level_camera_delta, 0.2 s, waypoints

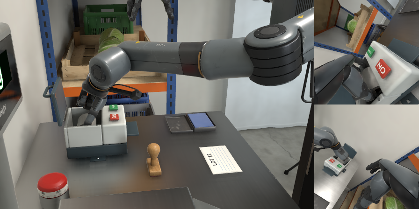R -17 148 1000, 0 100 0, -99 0 -15, 96, tips 17 -13 122, 29 106 124, 6 107 125, -18 107 121. L -194 398 799, -43 90 -6, 15 1 -99, 41, tips 16 -7 124, 27 -84 125, 6 -45 63, -14 -43 56. Camera 482, 0 40 91, 100 0 0

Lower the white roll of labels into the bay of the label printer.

R499500500 L500502500500499498503t500502500i500497500m500500500r500500500
